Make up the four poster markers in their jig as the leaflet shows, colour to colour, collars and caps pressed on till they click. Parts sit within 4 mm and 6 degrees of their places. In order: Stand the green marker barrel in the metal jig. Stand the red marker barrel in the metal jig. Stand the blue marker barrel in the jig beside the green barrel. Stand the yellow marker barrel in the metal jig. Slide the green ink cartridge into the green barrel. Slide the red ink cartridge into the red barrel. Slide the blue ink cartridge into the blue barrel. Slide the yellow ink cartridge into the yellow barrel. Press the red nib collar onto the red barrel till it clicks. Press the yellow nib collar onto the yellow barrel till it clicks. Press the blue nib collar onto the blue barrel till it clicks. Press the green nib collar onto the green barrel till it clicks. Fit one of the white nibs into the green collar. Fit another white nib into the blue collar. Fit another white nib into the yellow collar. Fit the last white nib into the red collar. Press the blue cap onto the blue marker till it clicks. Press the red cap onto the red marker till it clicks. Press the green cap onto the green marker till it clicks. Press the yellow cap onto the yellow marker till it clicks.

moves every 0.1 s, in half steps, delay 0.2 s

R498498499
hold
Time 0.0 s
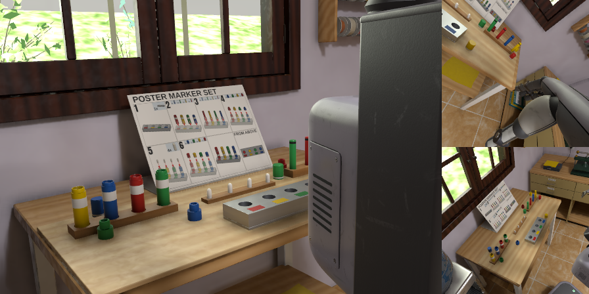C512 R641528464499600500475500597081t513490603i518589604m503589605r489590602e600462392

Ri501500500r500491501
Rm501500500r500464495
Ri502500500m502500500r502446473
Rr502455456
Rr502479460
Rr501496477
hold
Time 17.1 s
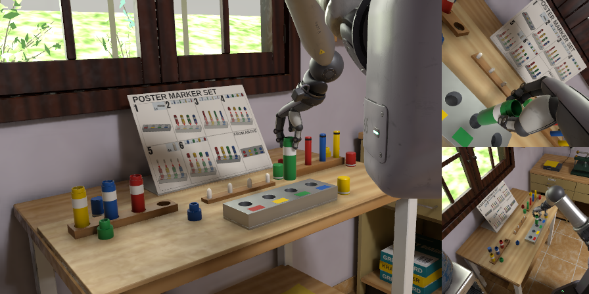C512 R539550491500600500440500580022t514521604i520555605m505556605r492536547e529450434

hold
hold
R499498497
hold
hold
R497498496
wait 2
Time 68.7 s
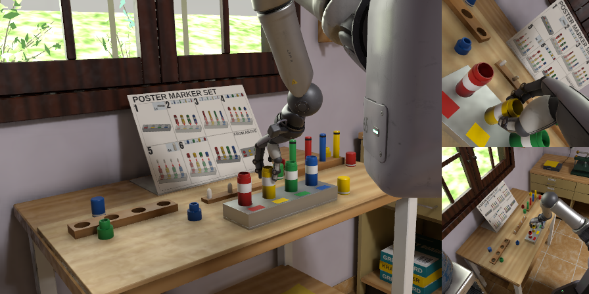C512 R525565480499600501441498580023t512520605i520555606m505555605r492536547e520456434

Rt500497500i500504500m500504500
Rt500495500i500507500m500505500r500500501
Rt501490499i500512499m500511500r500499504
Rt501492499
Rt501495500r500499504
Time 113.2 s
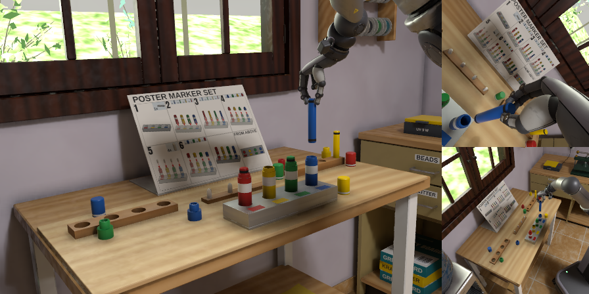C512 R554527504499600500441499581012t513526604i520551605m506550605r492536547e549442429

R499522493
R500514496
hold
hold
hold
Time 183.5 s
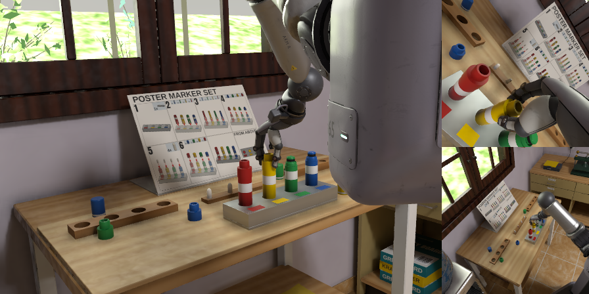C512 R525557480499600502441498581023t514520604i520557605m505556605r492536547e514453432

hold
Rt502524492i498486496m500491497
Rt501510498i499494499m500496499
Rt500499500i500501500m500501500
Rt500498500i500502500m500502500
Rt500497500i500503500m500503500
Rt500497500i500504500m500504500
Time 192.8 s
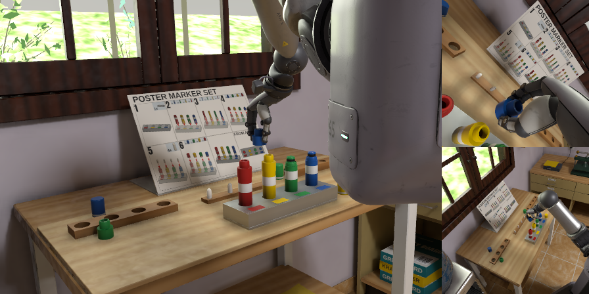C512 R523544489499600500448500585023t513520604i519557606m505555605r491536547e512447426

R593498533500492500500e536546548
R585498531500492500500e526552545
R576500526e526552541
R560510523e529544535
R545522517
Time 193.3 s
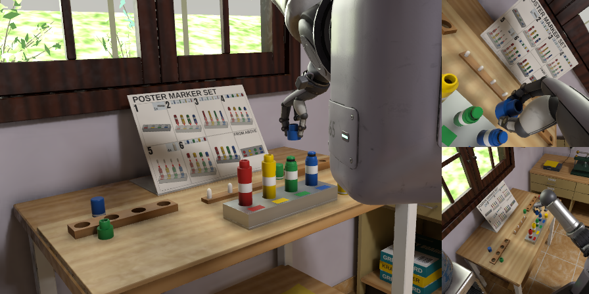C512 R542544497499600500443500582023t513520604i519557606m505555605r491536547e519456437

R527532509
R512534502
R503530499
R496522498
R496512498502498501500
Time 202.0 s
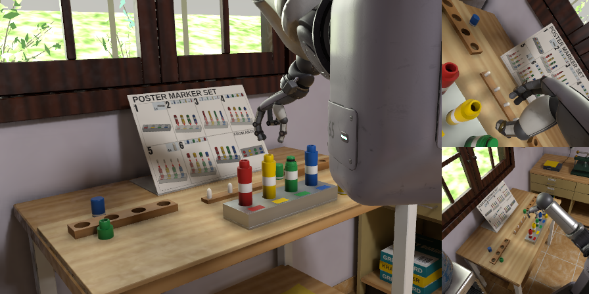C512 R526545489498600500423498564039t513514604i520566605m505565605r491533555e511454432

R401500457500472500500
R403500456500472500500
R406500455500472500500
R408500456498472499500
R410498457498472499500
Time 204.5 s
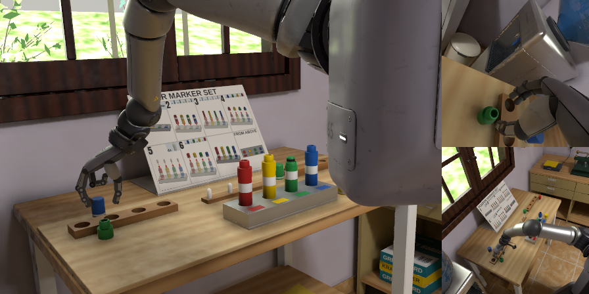C512 R438568453500600500400500492040t513513604i520566605m505565605r491533555e481471412

R502512496
R502504496
hold
hold
hold
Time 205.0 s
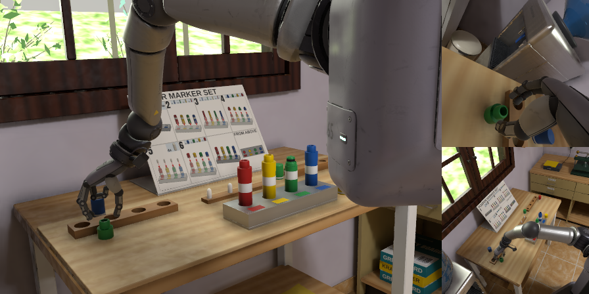C512 R438574453500600500400500492040t513513604i520566605m505565605r491533555e480475413

hold
hold
R503496499
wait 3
R501500498
R500504496
R500508496
R500510496
R500512496
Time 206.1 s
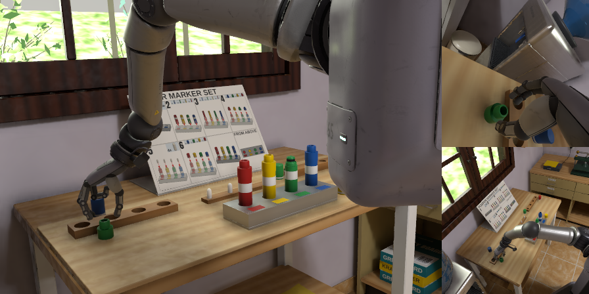C512 R438574453500600500400500492040t513513604i520566605m505565605r491533555e480475413

R500512496
R502512496
R501512498
R501514498
R499514497
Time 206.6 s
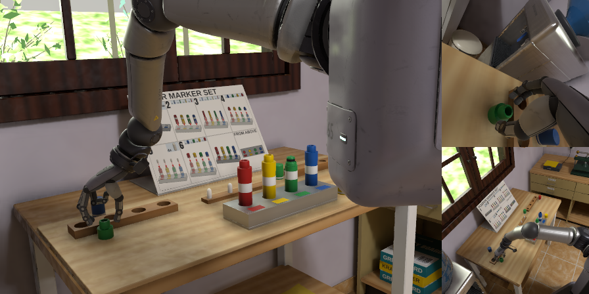C512 R438577453500600500400500492040t513513604i520566605m505565605r491533555e480477414

R501514498
R501512498
R501512498
R499512497
R501510498
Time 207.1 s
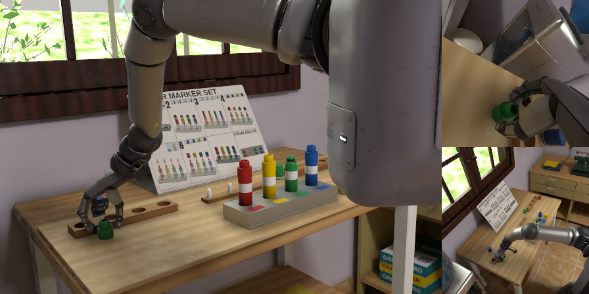C512 R438580453500600500400500492040t513513604i520566605m505565605r491533555e480479415

hold
R501502498m500501500
hold
hold
R501500498t500505500i500495500m500496500
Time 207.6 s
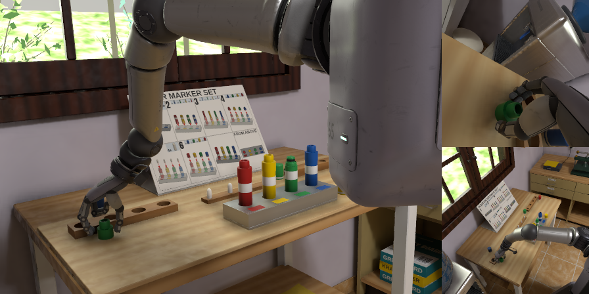C512 R438582453499600500400499492040t513513604i520566605m505565605r491533555e480481415

hold
Ri500495500
Rt500504500i500495500m500496500
Rt500503500i500495500m500496500
Rt500503500i500495500m500496500
Rt500499500i500495500m500501500
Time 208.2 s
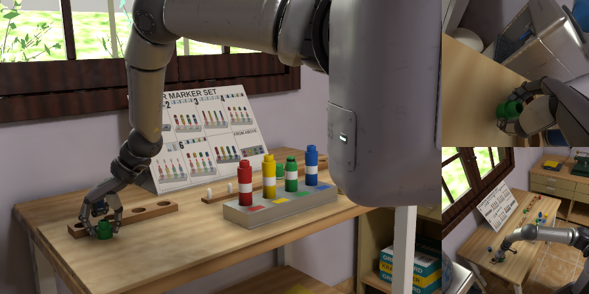C512 R438583453500600500400500492030t513518604i520560605m505561605r491533555e480481415

Rt500505499i500498499m500499499
Rt501516496i499494498m500494498r500501498
Rt502526492i498490496m499489496r500500497
Rt502519495i498491498m499491498
Rt502519495i499490497m499490497r500500498
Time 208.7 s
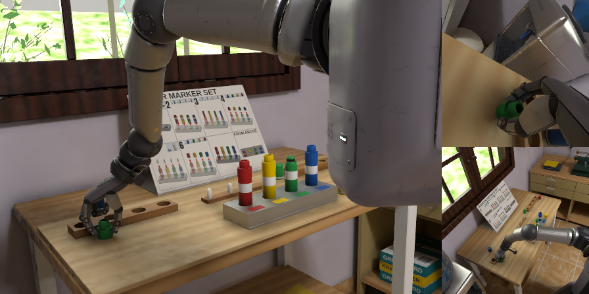C512 R438583453500600500400500492025t513519604i520556605m505559604r491534555e480481415

Rt502519494m500490497r500500498
Ri499489497r500500498
Rt501521493r500500498
Rm500490496r500501498
Rt501522493i498489497m500489496r500501498
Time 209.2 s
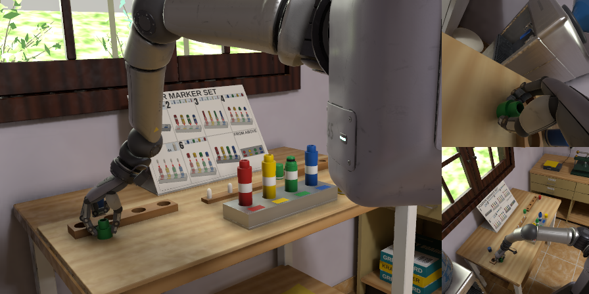C512 R438583453500600500400500492023t513521604i520556605m505558605r491534551e480481415

R501488498r500501498
R503476499t502523492i498488496r500501498
R503462499m499488496
R504452500t502524492r500501499e500468487
R503436499
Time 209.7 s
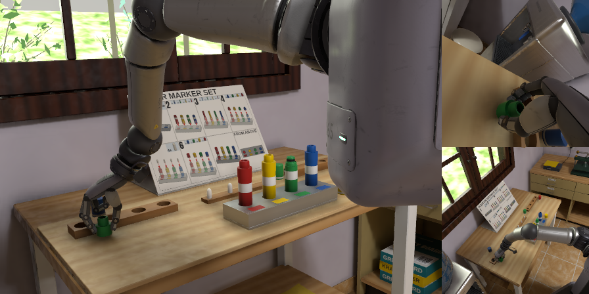C512 R438581453500600500400500492023t513521604i520556605m505558605r491535548e480480415

R503422499t502525491i498487496m500488495
R502408496m500487495
R505400496t502526491
R508396497t502526490e516436470
R515398501e518440469
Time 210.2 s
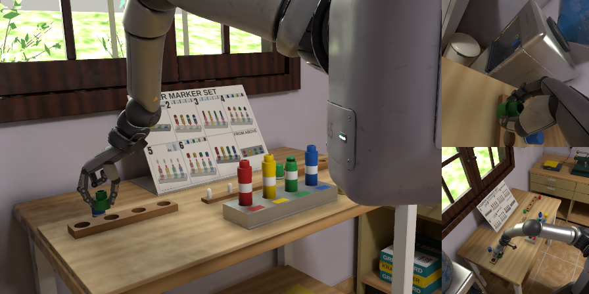C512 R438565453500600500400499492023t513521604i519556605m505558605r491536547e481469411

R533408510498506499500e522444475
R552424518498512499500
R575448526500520500500
R589470528500526500500
R599486531500530500500e530470511
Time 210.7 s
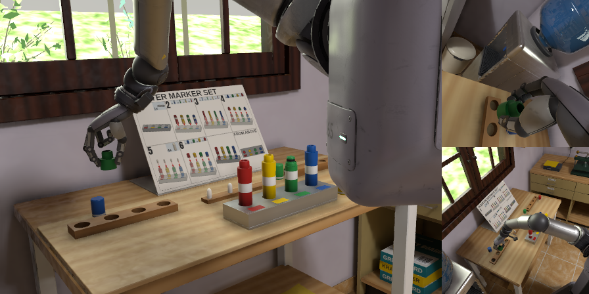C512 R443547454500600500400500495023t513521604i519556605m505558605r491536547e486455406

R604494534500532500500e528478515
R604498534501532498500e526482518
R602498533501532498500e526484520
R600494534500532500500e526486520
R601492535500530500500
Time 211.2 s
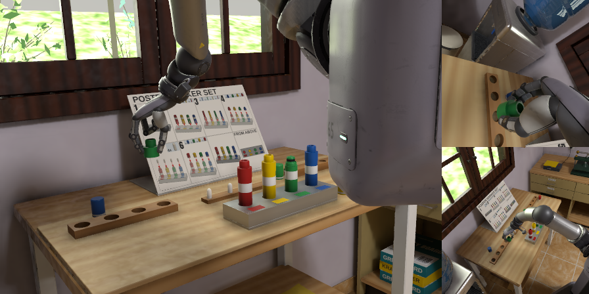C512 R465543463499600500402499519023t513521604i519556605m505558605r491536547e493448408

R602494533500532500500
R602496533501532498500
R600498532501532498500
R600500532501532498500
R599502531500532500500
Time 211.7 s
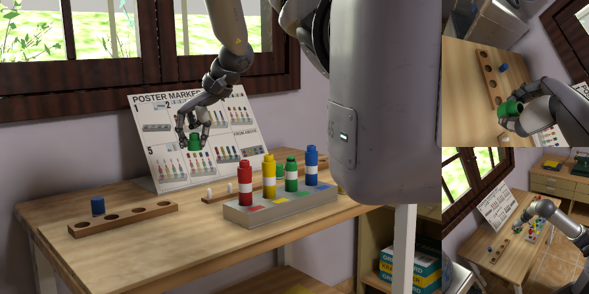C512 R487542471499600500409499542023t513521604i519556605m505558605r491536547e499445413

R598504529500532500500e522510532
R598502529500532500500e519512533
R599500531501532498500t501525491
R599500536501532498500
R596502537500530500500
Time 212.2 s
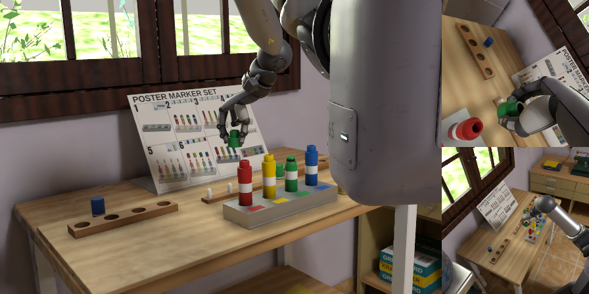C512 R506543477499600500420499561023t513521604i519556605m505558605r491536547e504446419

R594502536500530500500
R591500534500528500500
R581496531501520498500
R570498525501512498500
R556510518
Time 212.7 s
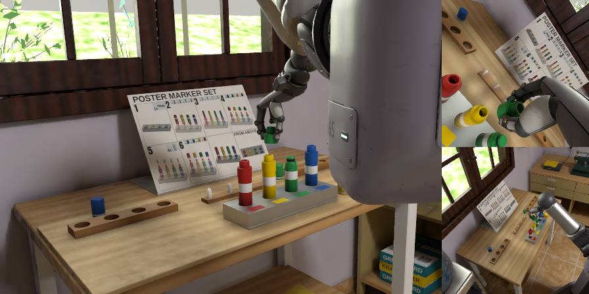C512 R529543487499600500438500578023t512521604i519556605m505558605r491536547e510449428

R541526512
R526536507
R510536503
R503528499
R499518497
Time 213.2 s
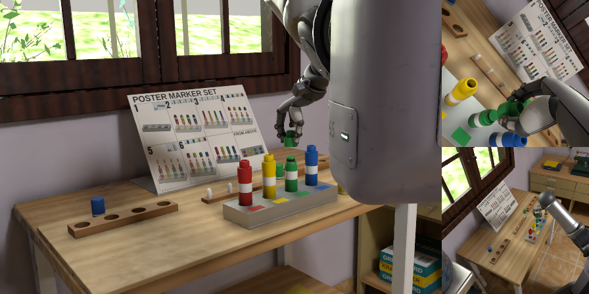C512 R539548491500600500441500580023t512521604i519556605m505558605r491536547e516454434

R501510498
R501504498
hold
R499498497
hold
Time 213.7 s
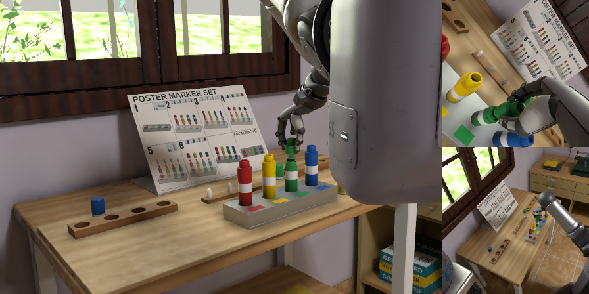C512 R539551491500600500440500580023t512521604i519556605m505558605r491536547e517456437

Rt501525491m500486494
hold
hold
R496498498
hold
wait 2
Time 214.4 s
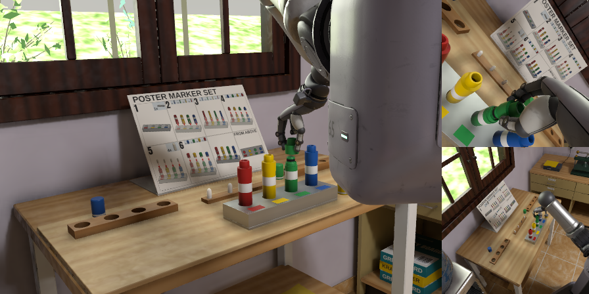C512 R539551491500600500441500580023t512521604i519555605m505558605r491536547e517456437

hold
R498502495
R497506492503500499500
R497508492
R497510494
R497510496
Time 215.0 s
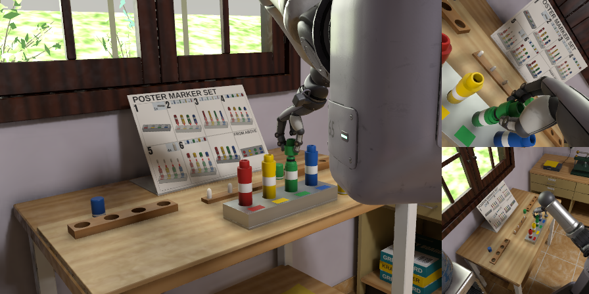C512 R539552490500600501441499580023t512521604i519555605m505558605r491536547e517456436

R497512496
R500510496
R500510496
R498510495
R497508496
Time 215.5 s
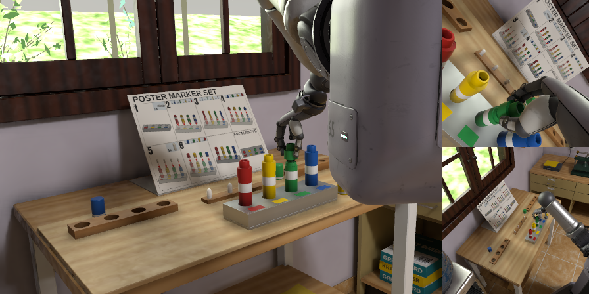C512 R539554490500600501441499580023t512521604i519555605m505558605r491536547e518457437

R498506499
R500506500
R500506500
R499504497
R499504497
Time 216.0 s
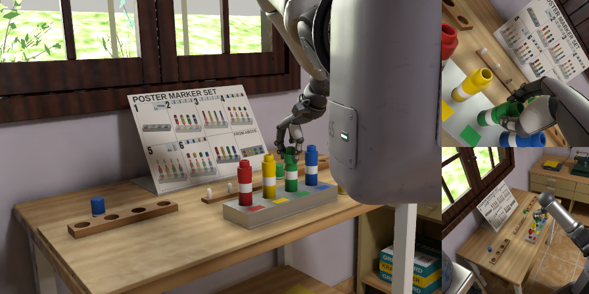C512 R539557490500600501441499580023t512521604i519555605m505558605r491536547e518458438

hold
R501504498
R501504498
R501504498
hold
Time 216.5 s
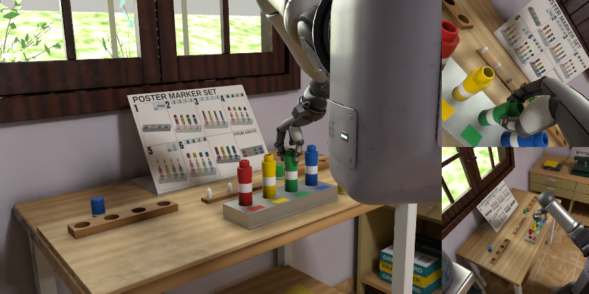C512 R539558490500600501441499580023t512521604i519555605m505558605r491536547e518459439

R501504498
R501506498
R500508500
R498510499
R500510500
R500500500
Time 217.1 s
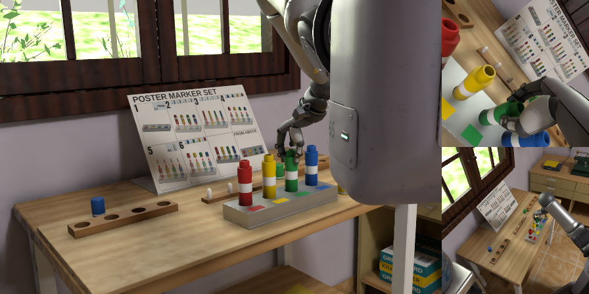C512 R539558490500600501440499580022t512521604i519555605m505558605r491536547e519459439

Rt503525491
hold
hold
R499500497
hold
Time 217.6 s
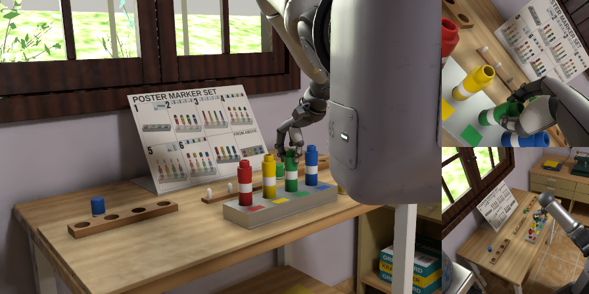C512 R539558490500600501441499580023t512521604i519555605m505557604r491536547e519459439

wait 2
R499498497
R499496497
R499494497
hold
R500494496
hold
R499496497
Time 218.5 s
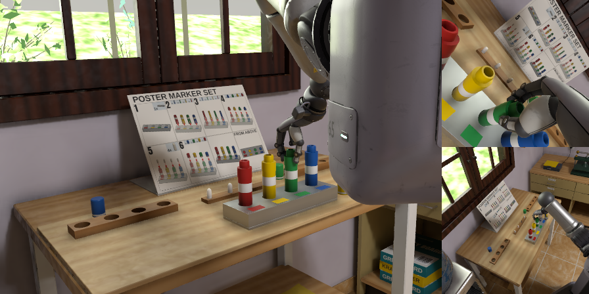C512 R539558490500600501441499580023t513521604i519555605m505557604r491536547e518459439

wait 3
R496500498
R498502499
hold
R501502498
R501502498
